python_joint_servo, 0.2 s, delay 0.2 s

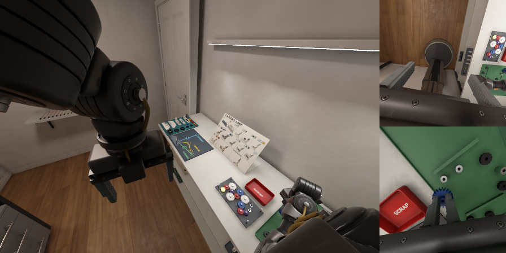R joints 4 4 71 107 -8 -112 41, 208 -597 76, 0 0 -100, -96 26 0, 13. L joints 141 4 -93 119 -60 43 -144, 316 -1 537, 0 0 -100, 0 -100 0, 110. Torso joints 935. Base. Head -23 34. Camera 132 -34 799, 76 -32 -57, -39 -92 0
right.servo_j([0.074, 0.071, 1.245, 1.865, -0.132, -1.958, 0.715])
right.gripper.move(0.013)
left.servo_j([2.466, 0.062, -1.628, 2.078, -1.041, 0.758, -2.507])
left.gripper.move(0.110)
torso.move(0.935)
base.move(0.000, 0.000, 0.000)
head.move(-0.399, 0.601)

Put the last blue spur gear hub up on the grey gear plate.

right.servo_j([0.048, -0.063, 1.015, 1.993, -0.190, -1.973, 0.963])
right.gripper.move(0.000)
left.servo_j([2.463, 0.062, -1.628, 2.080, -1.040, 0.754, -2.505])
torso.move(0.936)
